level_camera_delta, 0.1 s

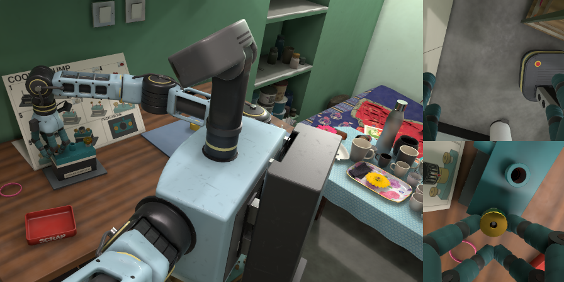R -395 697 939, 0 100 0, 89 0 -45, 19, tips 19 -18 130, 19 18 130, -19 6 131, -19 -5 131. L -400 590 313, 0 100 0, 44 0 90, 112, tips 19 66 131, 19 -66 131, -19 -66 131, -19 66 131. Base. Camera 811, 6 55 84, 99 -11 0

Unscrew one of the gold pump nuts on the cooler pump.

R505500499500469500485t500509497i500484494m500485492r500516492 L500500500 B500500500
